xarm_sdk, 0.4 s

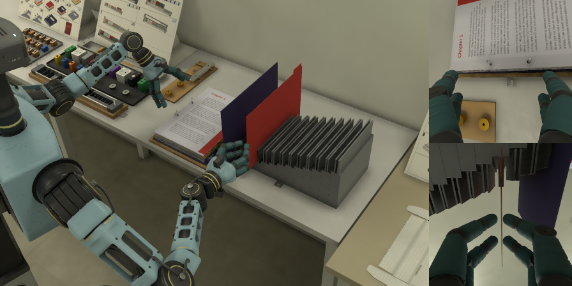R 585 -175 146, 97 24 0, -24 97 0, 6, tips 18 -12 131, 19 11 131, -19 11 131, -19 -12 131. L 635 257 96, 33 -44 -84, -94 -23 -24, 112, tips 19 66 131, 19 -66 131, -19 -66 131, -19 66 131. Base. Camera -123 -1065 1211, 42 61 -67, 79 -62 -7
right.set_servo_cartesian([585.1, -175.2, 146.1, 32.8, 90.0, 46.9])
right.set_gripper_position(49)
right.move_thumb(18.5, -11.6, 131.1)
right.move_index(18.6, 11.1, 130.6)
right.move_middle(-18.6, 11.1, 130.5)
right.move_ring(-18.6, -11.7, 131.0)
left.set_servo_cartesian([634.6, 257.5, 96.3, -163.7, -29.4, -84.1])
left.set_gripper_position(850)
left.move_thumb(18.6, 66.1, 131.0)
left.move_index(18.6, -66.1, 131.1)
left.move_middle(-18.6, -66.0, 131.4)
left.move_ring(-18.6, 66.2, 131.0)
base.move(0.0, 0.0, 0.0)

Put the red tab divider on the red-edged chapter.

right.set_servo_cartesian([613.7, -167.7, 146.4, 84.4, 89.9, 98.5])
right.set_gripper_position(48)
right.move_thumb(18.5, -11.7, 131.1)
right.move_index(18.6, 11.2, 130.5)
right.move_ring(-18.6, -11.8, 131.0)
left.set_servo_cartesian([634.8, 257.7, 96.0, -163.8, -29.5, -84.1])
left.move_middle(-18.6, -65.9, 131.5)
base.move(0.0, 0.1, 0.0)
